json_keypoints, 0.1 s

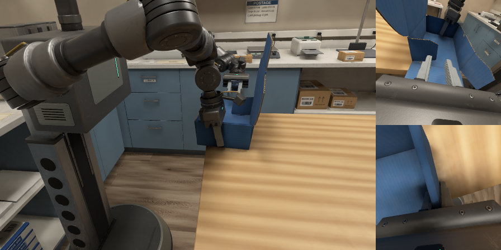R 517 -76 23, 20 -6 -98, -10 -99 4, 12. L 558 228 74, -9 -96 -26, -100 9 -1, 30. Base. Camera 533 -710 413, -16 87 -46, 99 16 -4
{"right": {"points": [492.7, -68.5, 140.7, 518.6, -59.6, 22.8, 515.4, -91.5, 24.1]}, "left": {"points": [568.3, 342.9, 105.5, 532.7, 229.9, 73.9, 582.6, 225.2, 74.2]}, "base": [0.0, 0.0, 0.000]}

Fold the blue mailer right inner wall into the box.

{"right": {"points": [494.4, -68.1, 135.7, 519.4, -61.5, 17.6, 516.6, -90.4, 19.0]}, "left": {"points": [568.3, 343.0, 105.1, 532.7, 230.0, 73.6, 582.7, 225.3, 73.8]}}
